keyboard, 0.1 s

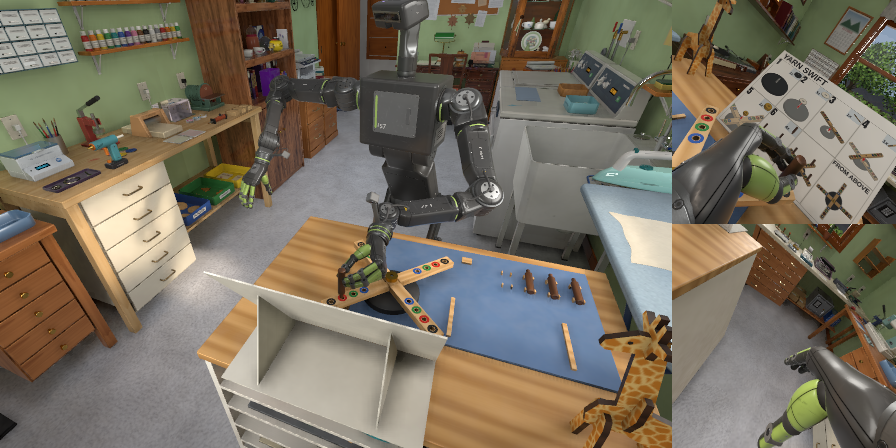R -315 641 1145, 0 100 0, -54 0 -84, 96, tips 15 -12 123, 21 106 124, 4 106 125, -13 107 122, -28 104 102. L 8 547 585, -82 34 -47, -49 2 87, 11, tips 16 -30 124, 24 -57 126, 7 -55 125, -10 -43 56, -22 -41 51. Base. Camera 1503, -2 56 83, 100 3 0

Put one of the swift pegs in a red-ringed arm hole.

L> f1 x11
